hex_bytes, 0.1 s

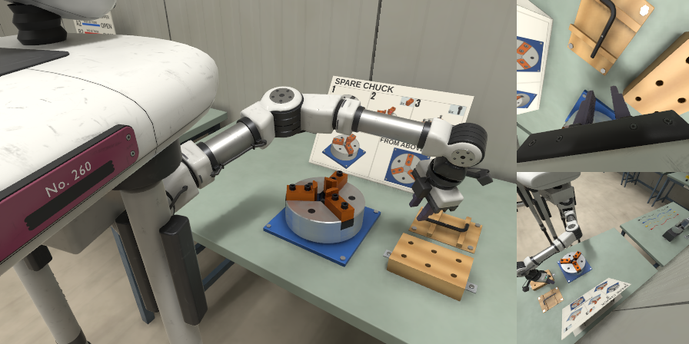R 357 525 665, -7 94 34, 17 35 -92, 29. Base. Camera 1463, -2 52 85, 100 4 0

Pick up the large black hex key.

85581381682D8488D2C40800800800
